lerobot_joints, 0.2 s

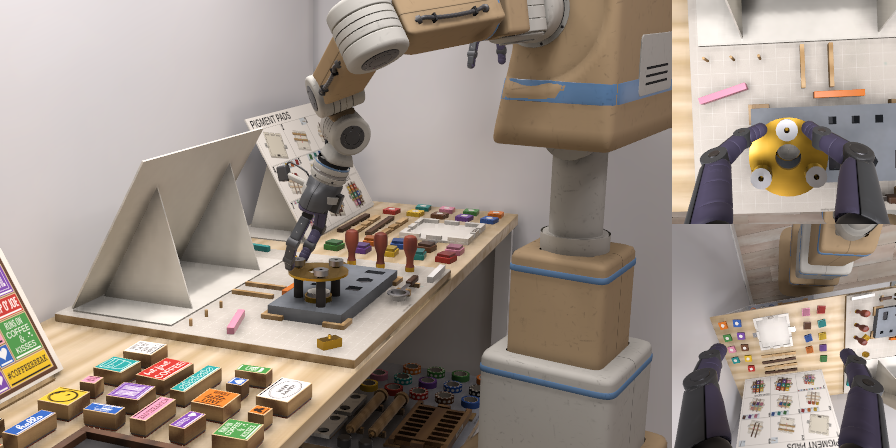R joints 132 30 -93 124 -84 40 96, 287 -195 401, 0 0 -100, 0 100 0, 126, tips 0 -74 146, 0 74 147. L joints 80 77 -113 122 -48 -34 -134, 323 430 105, 34 7 -94, 20 -98 0, 39, tips 0 28 146, 0 -27 146. Torso joints 600. Base. Camera -598 1701 540, 54 -81 -23, -83 -56 1
{"right_j1.pos": 131.7, "right_j2.pos": 29.7, "right_j3.pos": -92.7, "right_j4.pos": 123.9, "right_j5.pos": -84.1, "right_j6.pos": 39.7, "right_j7.pos": 95.6, "right_grip.pos": 100, "right_thumb_x.pos": 0.0, "right_thumb_y.pos": -74.4, "right_thumb_z.pos": 146.1, "right_index_x.pos": 0.0, "right_index_y.pos": 73.6, "right_index_z.pos": 146.7, "left_j1.pos": 80.2, "left_j2.pos": 77.0, "left_j3.pos": -112.7, "left_j4.pos": 122.2, "left_j5.pos": -47.6, "left_j6.pos": -34.5, "left_j7.pos": -134.2, "left_grip.pos": 31, "left_thumb_x.pos": 0.0, "left_thumb_y.pos": 28.4, "left_thumb_z.pos": 145.8, "left_index_x.pos": 0.0, "left_index_y.pos": -27.1, "left_index_z.pos": 146.2, "t1.pos": 599.8, "forward.pos": 0.0, "left.pos": 0.0, "turn_left.pos": 0.0}

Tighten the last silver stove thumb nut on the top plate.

{"right_j1.pos": 131.7, "right_j2.pos": 29.7, "right_j3.pos": -92.8, "right_j4.pos": 123.8, "right_j5.pos": -84.1, "right_j6.pos": 39.7, "right_j7.pos": 95.4, "right_grip.pos": 100, "right_thumb_x.pos": 0.0, "right_thumb_y.pos": -74.4, "right_thumb_z.pos": 146.1, "right_index_x.pos": 0.0, "right_index_y.pos": 73.6, "right_index_z.pos": 146.8, "left_j1.pos": 82.6, "left_j2.pos": 74.1, "left_j3.pos": -111.4, "left_j4.pos": 118.7, "left_j5.pos": -54.7, "left_j6.pos": -27.7, "left_j7.pos": -130.7, "left_grip.pos": 29, "left_thumb_x.pos": 0.0, "left_thumb_y.pos": 26.7, "left_thumb_z.pos": 145.8, "left_index_x.pos": 0.0, "left_index_y.pos": -26.9, "left_index_z.pos": 146.8, "t1.pos": 599.8, "forward.pos": 0.0, "left.pos": -0.2, "turn_left.pos": 0.0}
